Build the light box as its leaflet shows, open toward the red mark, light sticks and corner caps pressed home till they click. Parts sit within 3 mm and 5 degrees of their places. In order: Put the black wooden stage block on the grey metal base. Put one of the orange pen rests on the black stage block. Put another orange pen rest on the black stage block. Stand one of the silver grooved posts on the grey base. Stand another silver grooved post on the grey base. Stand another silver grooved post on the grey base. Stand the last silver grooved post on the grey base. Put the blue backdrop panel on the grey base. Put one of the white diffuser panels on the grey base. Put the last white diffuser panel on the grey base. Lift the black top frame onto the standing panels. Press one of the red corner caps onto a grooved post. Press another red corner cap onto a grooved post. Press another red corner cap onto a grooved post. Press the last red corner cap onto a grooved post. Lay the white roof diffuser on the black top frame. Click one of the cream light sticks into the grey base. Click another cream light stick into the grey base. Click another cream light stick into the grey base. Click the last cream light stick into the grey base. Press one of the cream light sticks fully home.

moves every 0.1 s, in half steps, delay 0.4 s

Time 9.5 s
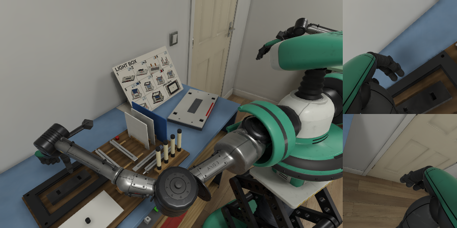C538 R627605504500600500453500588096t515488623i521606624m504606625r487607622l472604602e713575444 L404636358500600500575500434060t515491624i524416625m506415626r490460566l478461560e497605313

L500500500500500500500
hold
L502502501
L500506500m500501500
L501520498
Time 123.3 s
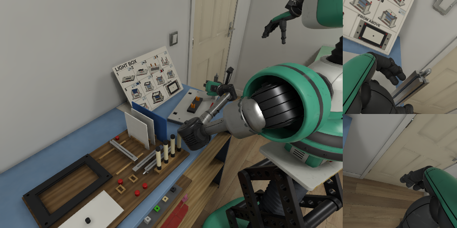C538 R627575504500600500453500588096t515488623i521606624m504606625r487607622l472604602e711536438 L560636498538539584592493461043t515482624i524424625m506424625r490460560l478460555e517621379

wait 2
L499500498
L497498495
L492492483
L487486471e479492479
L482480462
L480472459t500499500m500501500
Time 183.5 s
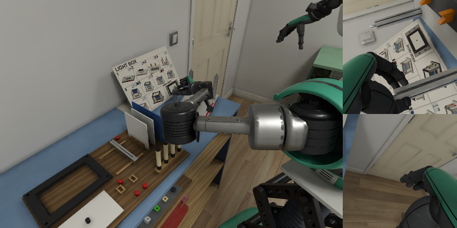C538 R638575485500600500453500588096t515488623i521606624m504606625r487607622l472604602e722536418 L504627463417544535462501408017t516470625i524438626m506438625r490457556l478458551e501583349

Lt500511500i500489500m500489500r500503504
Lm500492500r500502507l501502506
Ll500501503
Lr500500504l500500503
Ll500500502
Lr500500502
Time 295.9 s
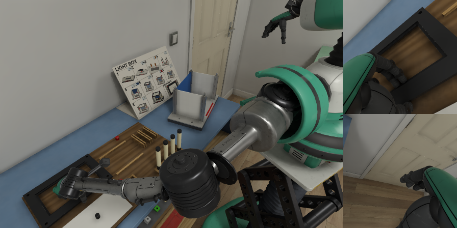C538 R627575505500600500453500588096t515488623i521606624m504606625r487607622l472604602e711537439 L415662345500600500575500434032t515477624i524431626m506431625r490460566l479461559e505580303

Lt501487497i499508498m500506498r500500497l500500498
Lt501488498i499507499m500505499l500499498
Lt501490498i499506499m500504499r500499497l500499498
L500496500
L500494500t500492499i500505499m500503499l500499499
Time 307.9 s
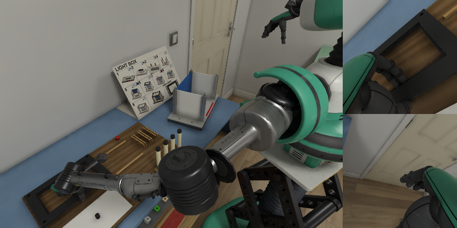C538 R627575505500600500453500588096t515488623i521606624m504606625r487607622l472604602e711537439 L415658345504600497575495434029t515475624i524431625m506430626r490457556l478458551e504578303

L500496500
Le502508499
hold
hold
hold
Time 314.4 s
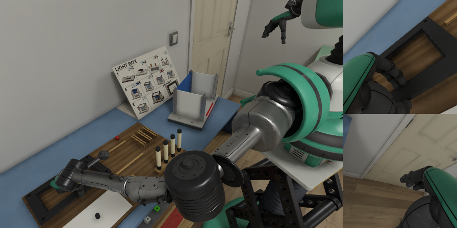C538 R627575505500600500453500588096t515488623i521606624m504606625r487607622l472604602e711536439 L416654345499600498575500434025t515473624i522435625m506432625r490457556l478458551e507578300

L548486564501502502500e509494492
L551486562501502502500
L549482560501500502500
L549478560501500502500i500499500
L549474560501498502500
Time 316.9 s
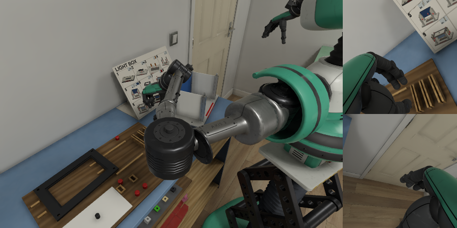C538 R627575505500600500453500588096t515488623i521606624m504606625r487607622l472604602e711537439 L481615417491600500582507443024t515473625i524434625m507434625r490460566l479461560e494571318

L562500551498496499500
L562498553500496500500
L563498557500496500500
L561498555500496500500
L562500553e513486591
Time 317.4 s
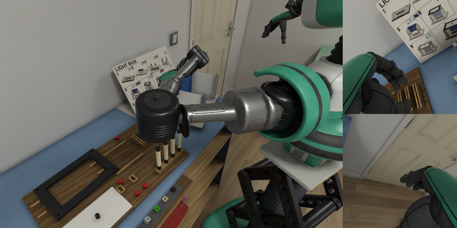C538 R627575504500600500453500588096t515488623i521606624m504606625r487607622l472604602e711536439 L497610430491600499584507446024t515473625i524434625m507434625r490460566l479461560e488566339

L560502552500496500500
L559500554500496500500
Re498502499 L559502554500496500500e530492584
L560500552500496500500
L560500551500496500500
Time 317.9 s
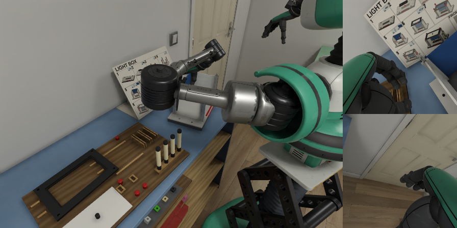C538 R627575505500600500453500588096t515488623i521606624m504606625r487607622l472604602e711536439 L514610445491600498586507449024t515473625i524434625m507434625r490460566l479461560e489563364

Re501500498 L562498551e546484571
L562500553501496498500e553474569
L561498555e557474564
L559498550502498501500e557474556
L551504541502498501500e551482546
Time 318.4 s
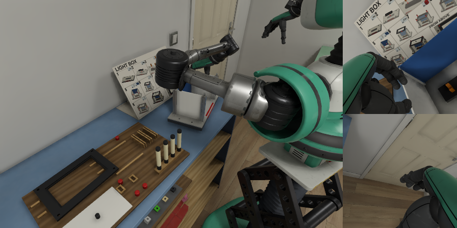C538 R627575505500600500453500588096t515488623i521606624m504606625r487607622l472604602e711536438 L530610459491600498588507453024t515473625i524434625m507434625r490460566l479461560e498561386

L532506528502498501500
L515516515500498500500
L505516504
L500514500
hold
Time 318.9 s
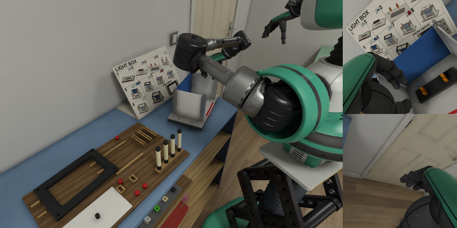C538 R628575505500600500453500588096t515488623i521606624m504606625r487607622l472604602e711536438 L546610473491600498589507456024t515473625i524434625m507434625r490460566l479461560e513554402

L498504499
hold
hold
hold
hold
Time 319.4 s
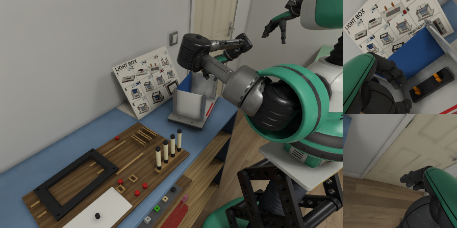C538 R627575505500600500453500588096t515488623i521606624m504606625r487607622l472604602e711536438 L548614475491600497590507457024t515473625i524434625m507434625r490460566l479461560e515556405

hold
L501500498
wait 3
L498496499t500501500i500499500m500499500
L498492499t500502500i500498500m500497500
L500482500t500507500i500494500m500493500
L500472500t500502500i500498500m500498500
L500464500t500506500i500494500m500495500
L502466499t500502500i500498500m500498500e505470495
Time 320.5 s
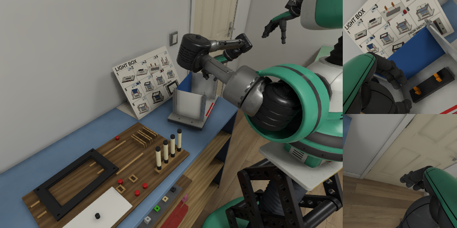C538 R628575505500600500453500588096t515488623i521606624m504606625r487607622l472604602e711536438 L548614474491600497590507457025t515473625i524433625m507433625r490460566l479461560e515556405

L501478498t500507500i500493500m500493500
L500488500t500507500i500494500m500494500
L500496500
hold
Li500499500
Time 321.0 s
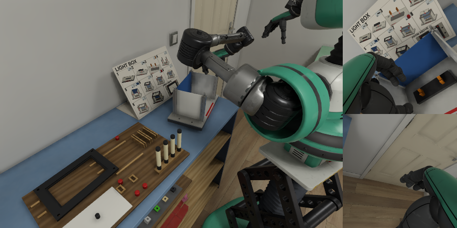C538 R627575505500600500453500588096t515488623i521606624m504606625r487607622l472604602e711536438 L548606474491600498590507457038t515479625i524427625m507427625r490460566l479461560e515552404

hold
hold
B500505504
B500513512
B500522521
B499530529
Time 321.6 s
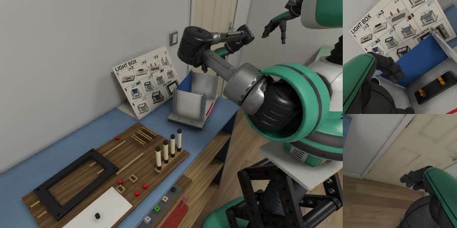C538 R627575505500600500453500588096t515488623i521606624m504606625r487607622l472604602e711536438 L548605474491600498590507457050t515486625i524421625m507421625r490460566l479461560e515551404

B499538537
B499545544
B498551549
B497556553
B497559557
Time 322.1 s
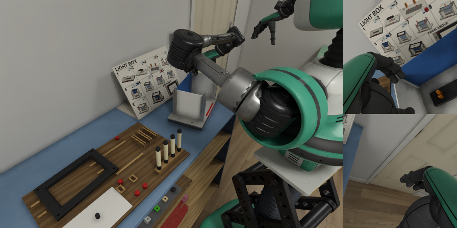C538 R609575501500600499447500585096t515488623i521606624m504606625r487607622l472604602e700536440 L532605465491600497593507463050t515486625i524421625m507421625r490460566l479461560e506551394

B497561559
B497561559
B498560558
B498557556
B498554552
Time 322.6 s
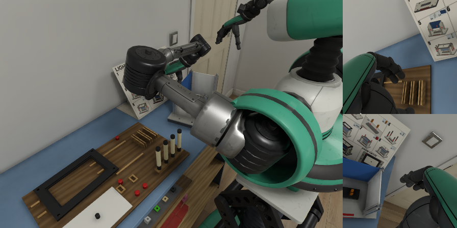C538 R559575482500600500432501573096t515488623i521606624m504606625r487607622l472604602e662536440 L490605431492600495598507482050t515486625i524421625m507421625r490460566l479461560e480551359

B498549546
B499542540
B499534534
B499526526
B500517516
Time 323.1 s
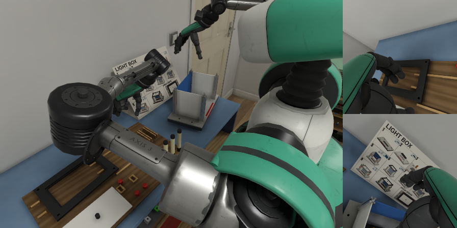C538 R511575451501600500418501557096t515488623i521606624m504606625r487607622l472604602e620536432 L454605388493600494600507502050t515486625i524421625m507421625r490460566l479461560e459551314

B500508507
hold
hold
hold
hold
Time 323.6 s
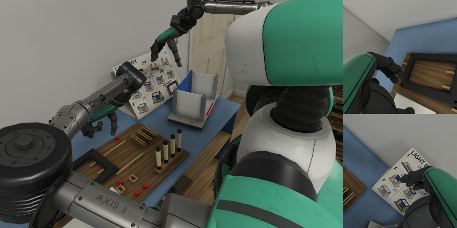C538 R491575433501600500413500549096t515488623i521606624m504606625r487607622l472604602e599536423 L441605365494600494599507512050t515486625i524421625m507421625r490460566l479461560e452551289

hold
L497502497500502500500
L492506500500504500500
L477518500501510498500
L459530499502518499500
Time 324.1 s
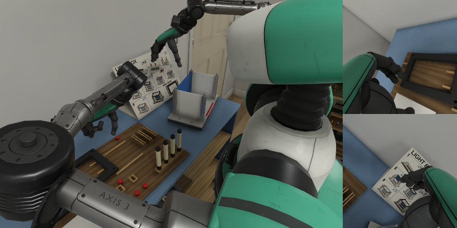C538 R492575434500600500413500549096t515488623i521606624m504606625r487607622l472604602e598536423 L441605365494600493599507512050t515486625i524421625m507421625r490460566l479461560e452551288

L441542496502526499500
L429550492503530497500
L427556494505532497500
L428556496505532497500e489526457
L428556498505534497500
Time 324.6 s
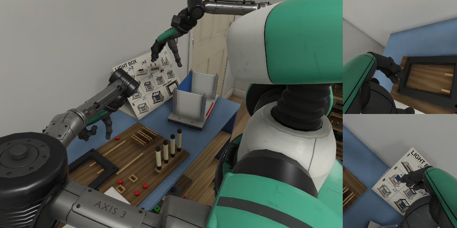C538 R492575434500600500413500549096t515488623i521606624m504606625r487607622l472604602e598536423 L435610365494600494600506502050t515486625i524421625m507421625r490460566l479461560e451553285

L424556497504534499500
L424556495504534499500
L427558492505532497500
L427558492505532497500
L429556492505532497500e499532496
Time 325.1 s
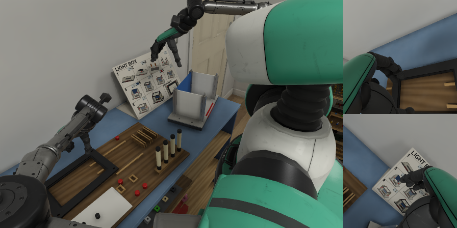C538 R492575434500600500413500549096t515488623i521606624m504606625r487607622l472604602e598536423 L416625364497600498596503472050t515486625i524421625m507421625r490460566l479461560e447560275

L433554495504528499500
L438550497504524499500
L452544499504516501500
L467540499
L475538499502502501500
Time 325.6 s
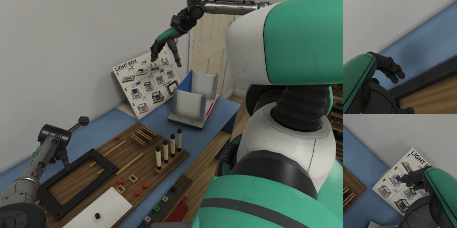C538 R492575434500600500413500549096t515488623i521606624m504606625r487607622l472604602e598536423 L396640363500600502584501446050t515486625i524421625m507421625r490460566l479461560e446570271

L480536498
L482532497
L484526498
L490516499
L496508499
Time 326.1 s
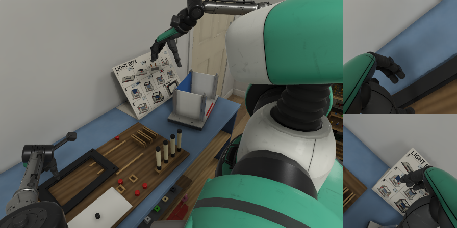C538 R492575434500600500413500549096t515488623i521606624m504606625r487607622l472604602e598536423 L386652363501600503578502438050t515486625i524421625m507421625r490460566l479461560e447579276

L500502500
hold
hold
hold
Ri501500500r500492501l500499501
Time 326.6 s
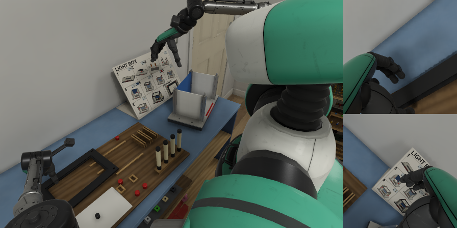C538 R492575434500600500413500549096t515488623i521606624m504606625r487607622l472604602e598536423 L383657362500600504578502437050t515486625i524421625m507421625r490460566l479461560e448583279

Ri502500500m501500500r500462496l502480507
Rm502500500r502438471l505448498
Ri502500500r502449450l507439471
Rr503477452l505462452
Rr501496475l502489465
Rl500501484
Rr500500498
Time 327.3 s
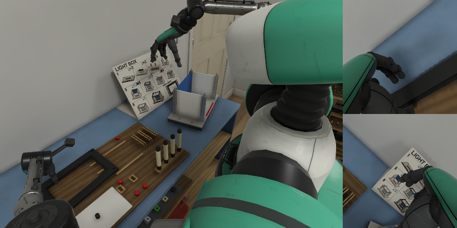C538 R492575434500600500413500549096t515488623i523605624m505606625r488551604l475563606e598536423 L383657362500600504578502438050t515486625i524421625m507421625r490460566l479461560e448583279

hold
R503500503500502500500l500500499
R510502509498506501500
R516506517495508503500
R521508523493512502500e518518501
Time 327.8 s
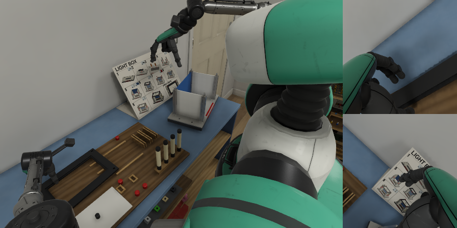C538 R492575434500600500413500549096t515488623i524605624m506606625r490540567l479539561e598536423 L383657362500600504578502438050t515486625i524421625m507421625r490460566l479461560e448583279

R524512526493514502500
R526516526491516504500e524530503
R528522525488518505500 Le499492502
R527528522486518504500e523542507
R522532519484518504500
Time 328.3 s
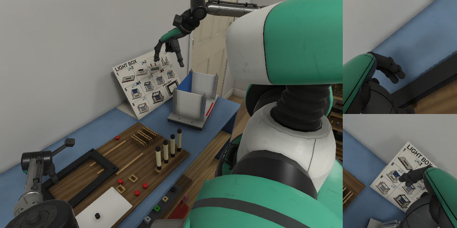C538 R495577438498600496417501556096t515488623i524605624m506606625r490540566l478539560e601539424 L383657362500600504578502438050t515486625i524421625m507421625r490460566l479461560e448583279

R516538511482518505500
R508544502482516505500e507562512
R496546491482512503500e496566515
R483546479480508503500e482564518
R473546465481504501500
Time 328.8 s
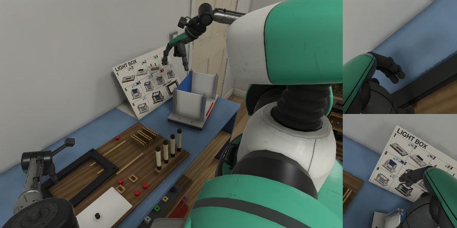C538 R502584443492598484427505568096t515488623i524605624m506606625r490540566l478539560e607550425 L383657362500600504578502438050t515486625i524421625m507421625r490460566l479461560e448582279

R461540454485502500500e461558520 Le502498501
R454536443488498499500
R444528428490494499500e438540522
R443528421495492496500e430530520
R445516424501490496500e429514515
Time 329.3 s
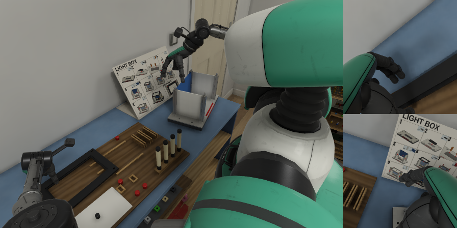C538 R498596437487594468432515572096t515488623i524605624m506606625r490540566l478539560e605567430 L383657362500600504578502438050t515486625i524421625m507421625r490460566l479461560e448582279

R448510421505490495500e426504512
R454506422510490495500e424492510
R459506426512488495500e427484508
R465500434516490494500e429474502
R471498442520492495500e434468498
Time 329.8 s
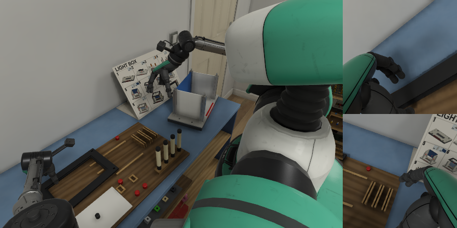C538 R483602418492592463429521567096t515488623i524605624m506606625r490540566l478539560e588577435 L383657362500600503578502438050t515486625i524421625m507421625r490460566l479461560e448582279

R477496450521492498500e443458494
R485502458522494496500e448462493
R486498469521496498500e453460491
R488498478521498498500e461462491
R492496485519498499500e472464490 Le498498499
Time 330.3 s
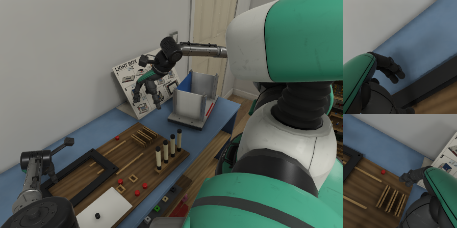C538 R474603401499597477424515563096t515488623i524605624m506606625r490540566l478539560e569571436 L383657362500600504578502438050t515486625i524421625m507421625r490460566l479461560e449582279

R495496488516498501500
R498498493513498499500e485478494
R499496496511500499500
hold
R501502498
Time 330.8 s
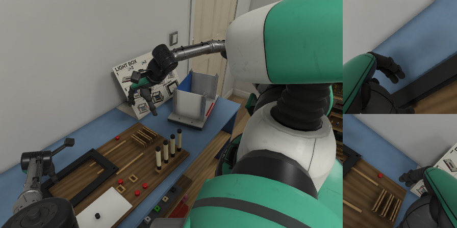C538 R470603395502600496422504563096t515488623i524605624m506606625r490540566l478539560e558561434 L383657362500600504578502438050t515486625i524421625m507421625r490460566l479461560e448582279

hold
hold
hold
R501502498
R497506497t500503501i500498501m500497500
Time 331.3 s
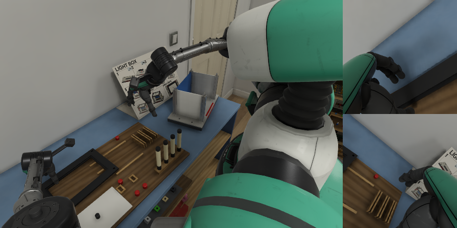C538 R470603394502600502422501563096t515488623i524605624m506606625r490540566l478539560e555558433 L383657362500600504578502438050t515486625i524421625m507421625r490460566l479461560e449582280

R486520490t500504501i500496501m500498500l501500499
R475536485t500511503i499492502m500495501r500500498l501500498e473504492
R465550477t500503500i500496500m500496500r500500499l501500500
R458558473t500507501i500498500l500500499
R452562470t500518502i500493501m500492500r500500498l500500498
R453568468t500501500i500497500m500497500r500500501l500500501
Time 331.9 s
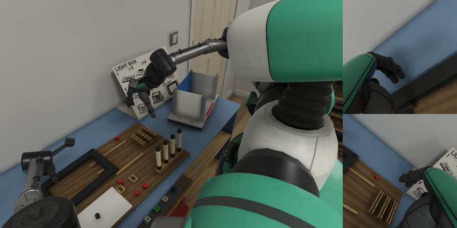C538 R469605393502600502422501563096t515490624i524603625m506604625r490540566l479539560e553558432 L383657362500600504578502438050t515486625i524421625m507421625r490460566l479461560e449582280

R456568471t500498499i500498500m500495500
R456564473t500496498i500497499m500493500e450524471
R456562471t500506499i500491500m500490500
R457562469t500509499i500490499m501494499
R457566469t500509500i500492500m501495500
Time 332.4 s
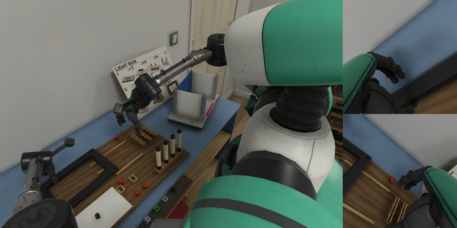C538 R458621386503600502422501563074t515506626i524594626m506596626r490540564l479539558e539563427 L383657362500600504578502438050t515486625i524421625m507421625r490460566l479461560e448582279

R457564469t500503500m500495500
R457556467t500504500i500496500m500495500e458528459
R458548465m500495500
R459540461t499500500i500499500m500499500
R460534457t500508499i500495499m500495499r500500498l500500498
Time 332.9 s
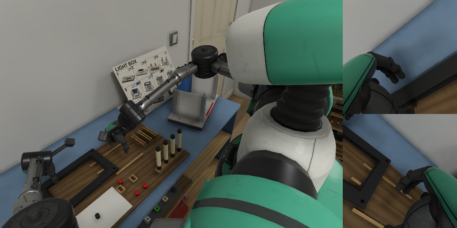C538 R446638379503600502422501563061t515509624i524584625m507586625r490540566l479539560e526571419 L383657362500600504578502438050t515486625i524421625m507421625r490460566l479461560e448582279

R462532458t500501500i500499500m500499500r499500500l500500499
R465530461t500505500i500498500m500497500r500500499
R469524464t500498500i500502500m500501500r500500501l500500501e476514454
R475520470m500501500
R485512481
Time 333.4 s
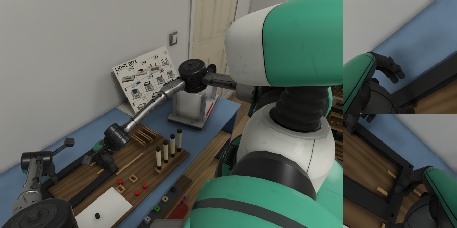C538 R434651369503600502422501563051t515514624i524579625m506580625r490540566l479539560e515579406 L383657362500600504578502438050t515486625i524421625m507421625r490460566l479461560e448582279

hold
R500500500
hold
hold
hold
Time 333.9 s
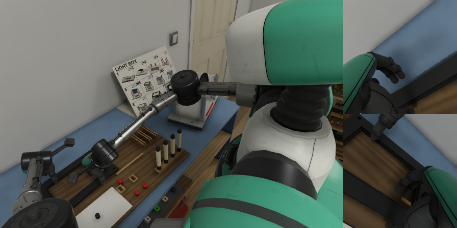C538 R427657360503600502422501563050t515515624i524579625m506579625r490540566l478539560e509583395 L383657362500600504578502438050t515486625i524421625m507421625r490460566l479461560e448582279

R500500500 L500500500t500499500
R500502500t500501500 L500502500
R499506498t500505500i500498500m500498500r500500499l501500499 L498506501t501494500i500502500m500502500l500500499
R497508495t500502500r500501500l501500500 L498510501t500498500l500499500
R497508495t500503500r500501500 L498512499t500496500i500503500m500502500
R497508497t500499500r500500501 L498512499t500501500i500501500m499500500
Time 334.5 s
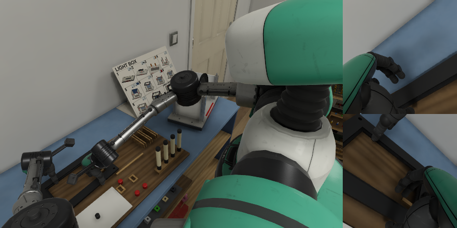C538 R427657360502600502422501563050t515514624i524579625m506579625r490540566l478539560e509584395 L383657362500600504578502438050t515486625i524421625m507421625r490460566l479461560e448582279

R499508498 L499510502
R501508498 L501508502l500501500
R500510500 L502506501
R500510500 Lm501500500
hold
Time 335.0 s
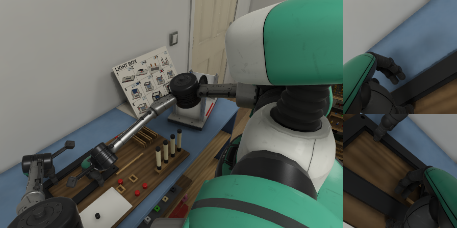C538 R426660359503600502422501563045t515517624i524578625m506577625r490540566l479539560e509585394 L383660362500600504578502438044t515482625i524423625m506423625r490460566l479460560e449584281

R502502501
hold
hold
hold
R498500499t500502500 L501502498t500497500i500501500m500501500
